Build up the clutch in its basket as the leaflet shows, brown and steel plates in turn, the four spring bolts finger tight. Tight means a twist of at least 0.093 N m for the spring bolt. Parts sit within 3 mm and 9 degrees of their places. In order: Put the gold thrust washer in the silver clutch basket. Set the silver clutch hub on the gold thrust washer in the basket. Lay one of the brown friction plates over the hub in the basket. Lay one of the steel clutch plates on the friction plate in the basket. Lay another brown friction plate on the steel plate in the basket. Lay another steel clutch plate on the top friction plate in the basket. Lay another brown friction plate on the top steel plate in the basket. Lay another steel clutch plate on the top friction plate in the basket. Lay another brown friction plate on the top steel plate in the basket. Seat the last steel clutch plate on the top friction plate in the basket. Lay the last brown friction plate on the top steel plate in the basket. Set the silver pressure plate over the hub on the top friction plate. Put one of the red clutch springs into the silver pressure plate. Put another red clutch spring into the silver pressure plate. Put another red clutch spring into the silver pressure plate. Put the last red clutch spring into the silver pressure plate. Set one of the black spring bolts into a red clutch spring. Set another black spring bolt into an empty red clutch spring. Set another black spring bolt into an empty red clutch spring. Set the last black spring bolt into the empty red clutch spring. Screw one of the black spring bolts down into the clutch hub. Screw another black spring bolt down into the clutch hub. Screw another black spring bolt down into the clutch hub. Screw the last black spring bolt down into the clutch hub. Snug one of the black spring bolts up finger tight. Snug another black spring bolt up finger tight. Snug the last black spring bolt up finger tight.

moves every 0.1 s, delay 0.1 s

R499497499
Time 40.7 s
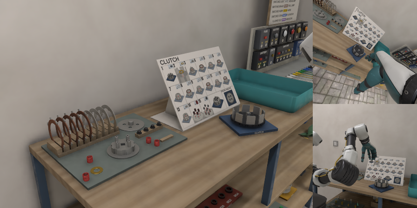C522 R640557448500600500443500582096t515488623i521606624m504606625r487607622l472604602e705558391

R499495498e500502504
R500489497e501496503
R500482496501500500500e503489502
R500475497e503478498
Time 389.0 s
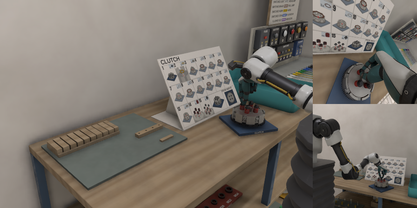C522 R592609511499600500508500600000t515536624i516558626m507544567r491540559l479540553e631580419

R500498498499559499500m500500497r500501498
R499498498499558499500m500501498r500501499l500501499
R500498498499558499500
R500497498500551499500
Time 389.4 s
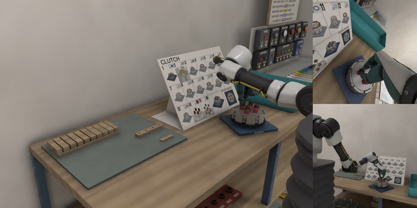C522 R592609511499600500578501562001t515535624i516557625m507545563r490541557l479541552e613571426

R500497498500542499500r500501499l500501499
R500498498500536500500
R500498498500530500500
R500497498500519500500
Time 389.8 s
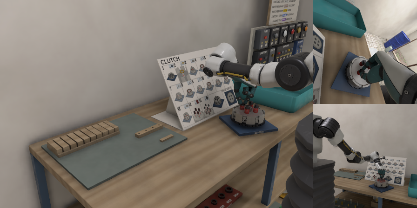C522 R592609511500600500600500505001t515535624i516557625m507545563r490542556l478542551e602555437

hold
hold
Rt502513496i502487495r499501500
R500496498500494500500t501506498i501494498
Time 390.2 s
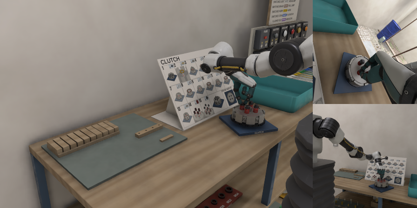C522 R592609511500600500599500488001t515536624i516557625m507545563r490542556l478542551e600548441

R500495498500487500500t500499500i500501500r500499500
R501496498500475500500t500498500i500502500r501499500
R500497498500465500500t500496500i500504500
R500499498500456500500t500495500i499506500m500499503r500499502l500498502
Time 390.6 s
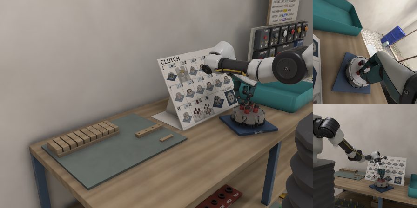C522 R592608511500600500600500505003t515534624i516559626m507545563r490542556l478542551e602555437

R500498499501451500500r500499506l500499503
R501498499501447500500m500499507l501498506
R501499499500445500500m499500505l500500504
R500499499500445500500m499501504r499500502l500500502
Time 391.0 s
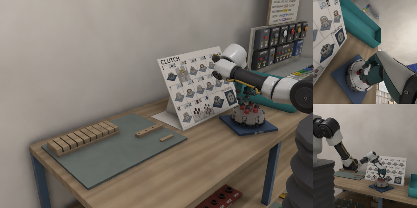C522 R592608511500600500575500566010t515530624i515565626m507544567r491541561l478540554e613572425

R500498499500445500500i500499500m500500502r499500502l500500502
R500498499501445500500m500500502
R500498500501445501500m500500502r500500502
R499499499500444501500m500500502r500500502l500500501
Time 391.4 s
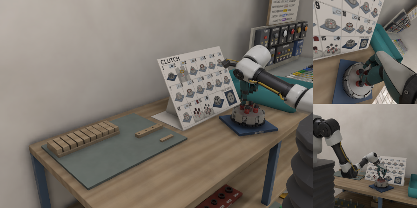C522 R592608511501600500509500600010t515529624i515565626m506544571r490541563l478540558e630580420

R499498499499445501500m500500502
R499498499499446500500r500500502
R499498499499446501500
R499498499499447501500l501499501
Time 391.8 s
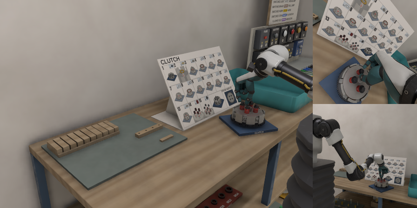C522 R592608511501600500437501578010t515529624i515564626m506544573r490541565l478540558e648577426

R499499499499448501500m500499501
R499499500499449501500
R499499499499454501500
R500498499499461501500
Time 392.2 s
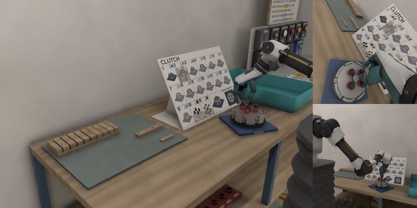C522 R591608511501600500401501517010t515529624i515564626m506543574r490541566l479539559e650568438

R500498498499478501500
R500498498
hold
hold
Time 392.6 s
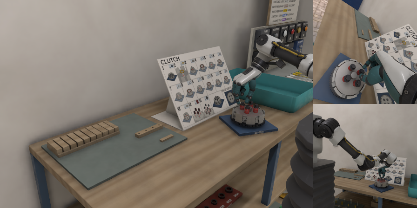C522 R591609511500600500402500481009t515529624i515564626m506543575r490541566l479539559e643562444

hold
hold
hold
hold
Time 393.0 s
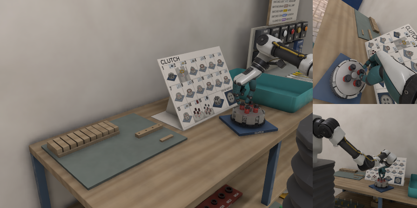C522 R591609511500600500402500481009t515529624i515564626m506543575r490541566l479539559e643562444

R500498499500504500500t500504500i501494500
R500499499500508500500
R500499499501507500500t500504500i501494500
R500498499501505500500t500504500i500494500
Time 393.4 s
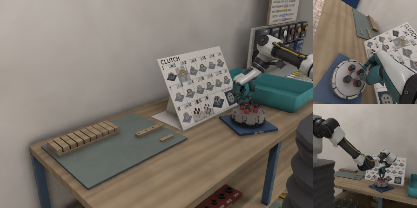C522 R591609511500600499401500486005t515532624i516560626m506543575r490541566l479539559e644563444

R500498499500512500500t500499500i500494500
R500498499500524500500t500502499i500496498
R501499499500537499500t501508497i502492496m500500498r500500498l500500499
R501499499500545499500t501515496i502488495m500500497r500500497l501500497
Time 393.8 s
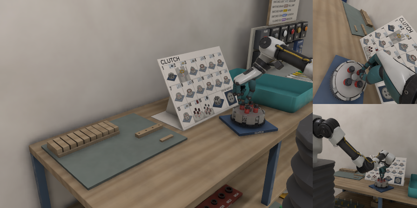C522 R591609511500600500400500505003t515532624i516556626m506543575r490541566l479539559e648566440

R501498499500551500500t502514496i502486495m500500497
R500498498501553501500m500500497r500500497l501501497
R500499499501555500500i503485494m500500497r500500497
R500499499501556500500m500500497r500500497l500500498
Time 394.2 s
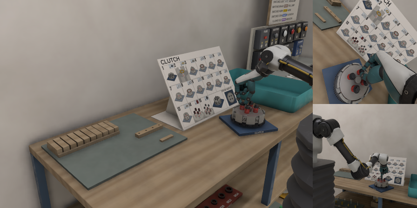C522 R592609511500600499425500566000t514535624i516556626m506543571r490540563l479539556e651575429

R500499499500557499500m500500497r500500497l500500498
R500499498500557499500
R500499498500557499500t503513496i501486495m500500497r500501497l500501498
R500498498500557499500
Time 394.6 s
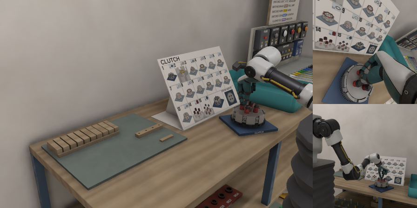C522 R592609511499600500494500600000t514534624i517556625m506543567r490540560l479540554e635580420

R500498498500557499500t504513496m500500497r500501498l500501498
R499499498499556499500
R499499498499557499500m500501498r500501498l500501499
R499498498499557500500
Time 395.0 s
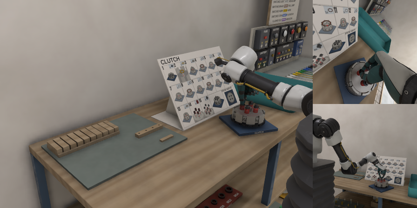C522 R592609511499600501566500575000t514534624i516556626m507544564r490541557l478541552e616574423

R499498497499550500500
R500498497499541499500
R500498498499535499500
R500498498499529500500
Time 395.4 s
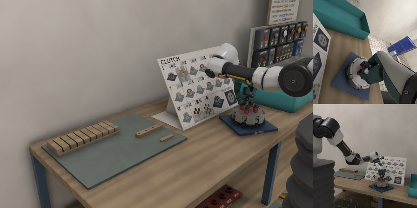C522 R592609511500600501599500515001t514534624i516556626m507545563r490542556l478542551e604559435

R500498497499518501500
hold
R500498498
hold
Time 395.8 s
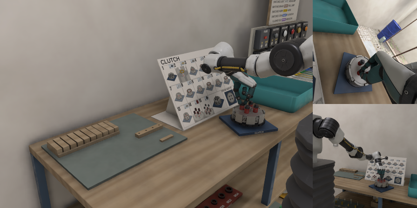C522 R592609511500600501599500488001t514534624i516556626m507545563r490542556l478542551e600548441

R499498498500500500500
hold
Rt503512496i502487495r499501500
R500497498500496500500t501505499i501494498r500501500
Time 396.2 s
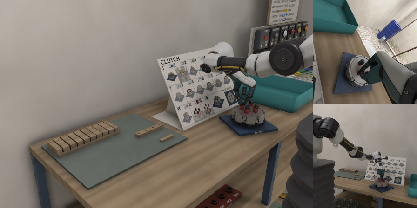C522 R592609511500600500599500488001t515534624i516556626m507545563r490542556l478542551e599547441

R500496498500490500500t500499500i500501500r500499500
R500496498500478500500t500497500i500502500r500499500
R500496499500467500500t500495500i500504500
R500498498500459500500t500495500i499507499m500499503r500499502l500499501
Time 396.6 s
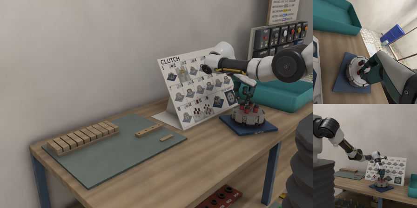C522 R592608511500600500600500502003t514533624i516559626m507545563r490542556l478542551e602554438

R501498498501453500500t500498500i499507499m500500504r500499506l501498505
R501499499501448500500i499504499m500500504l500499503
R501498499500445500500t501500500i500501500m500500507l501498503
R500498500500445500500i500499500r500500502l501498503
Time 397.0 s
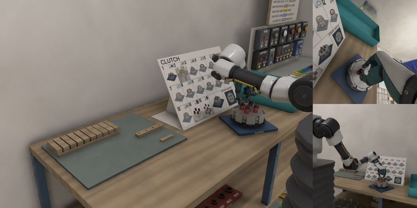C522 R592608511499600500579500562011t514529624i515565625m507544567r490541561l478540555e612571426

R500498499501444500500m500500505r500500502
R500499499501444500500r500500502l500500502
R500498499500446500500r500500502
R499498500500445500500r500500502l500500501
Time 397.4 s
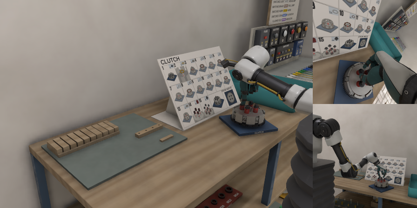C522 R592608511500600500514500599010t515529624i515565625m507544573r490540564l479538558e629579420

R499498500500445501500m499500501l500500501
R499499500500445501500l500500501
R500498499499446501500
R499498499499448501500
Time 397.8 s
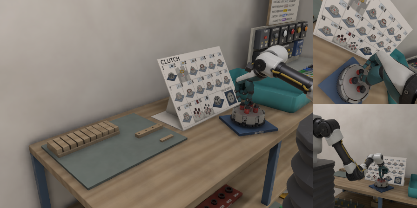C522 R592608511501600501441500581010t515529624i515565625m506544574r490540566l478538559e647577425

R499498499499448501500
R499500499499449500500
R500499499499452501500
R500499499499458501500
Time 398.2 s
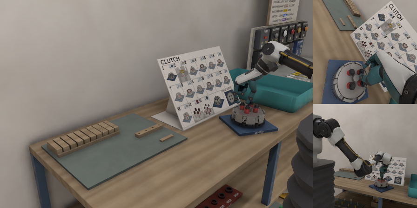C522 R592609511501600501402501521010t515529624i515565625m506544574r490540566l478539559e650568437

R500498499499473501500
hold
hold
hold
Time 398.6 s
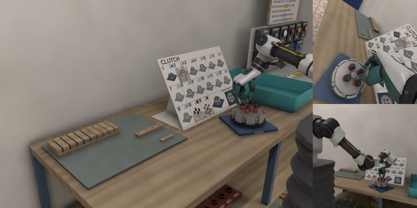C522 R591609511500600500402500481010t515529624i515565625m506544574r490540566l478539559e643562445

hold
hold
hold
hold
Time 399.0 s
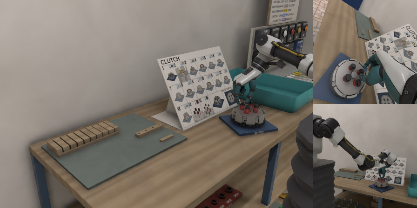C522 R592609511500600500402500481010t515529624i515565625m506544574r490540566l478539559e643562445

R500498498500505500500t500503500i500496500
R500498498500510500500t500504500
R500499498i500496500
R500498499501506500500t500503500i501496500
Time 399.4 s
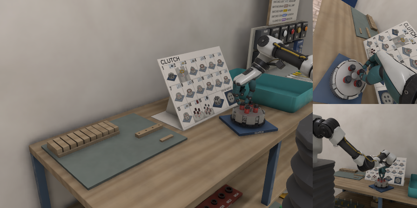C522 R591609511500600499401500489006t515532624i515562625m506544574r490540566l478539559e644563443

R499498499500513500500t500503500i501496500
R500498499500524500500t500498500i501496500
R500499498500536500500i500496500
R501499498501545500500t500501500i500499500
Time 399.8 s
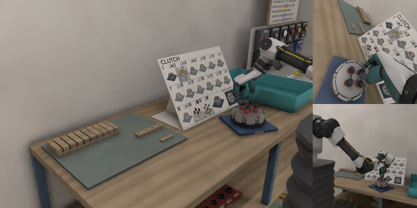C522 R591609511500600499401500513004t515532624i516558626m506544574r490540566l478539559e648566440

R500499498500551500500t500508499i500495498m500500499r500500499
R500499499500553500500t501513497i501489496m500500497r500500497l501501498
R500499499500554500500t501514495i502486494l501501497
R500499499501555499500t502513496m500500497r500500497
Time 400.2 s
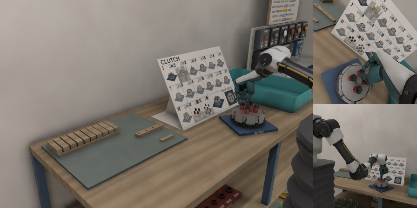C522 R591609511499600499426500567002t515534624i516557625m506544573r490541565l479539559e650575429

R500499499500557499500t502514496i503485495m500500497r500500497l501500498
R501498499500557499500i502486495m500500497r500500497l500500498
R501498498500557499500i502486495m500500497r500500497l500500498
R500499498500556498500
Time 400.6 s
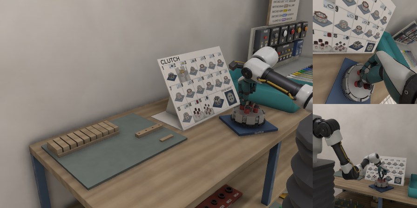C522 R592609511498600500495500600001t515534624i517557625m506544569r490540561l479539555e634580420

R500499498500556499500m500500497r500501497l500501498
R500499498500557499500
R500499497500557499500m500500497l500501498
R500498497499557499500m500500497r499501498
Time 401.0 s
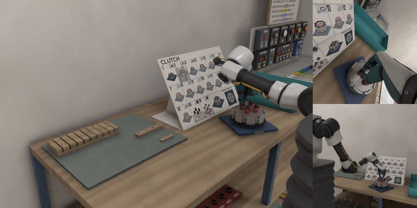C522 R592609511499600501574500567001t515534624i516557625m506544566r490541557l479540553e616574423

R500498497500549500500
R500498498500540500500m500501498r500501499l500501499
R500498498500533500500
R500498498500529500500
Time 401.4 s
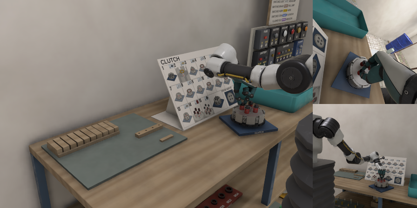C522 R592609511500600501600500509002t515534624i516557625m506545563r490542556l478541551e604559435

R500498497500518500500
hold
hold
R500498498i502487495r499501500
